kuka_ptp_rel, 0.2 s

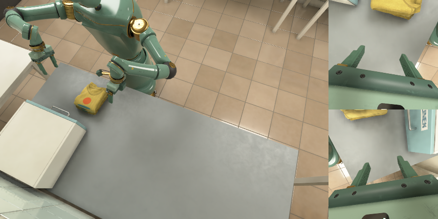R joints 125 44 -82 114 -121 106 128, 542 -146 180, 34 15 -93, 94 -2 34, 69. L joints 95 57 -47 112 136 -132 10, 544 276 169, 29 -16 -94, -96 -1 -29, 90. Torso joints 156. Base. Camera 867 712 1060, -35 -17 -92, -38 92 -2

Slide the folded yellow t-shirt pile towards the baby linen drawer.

END
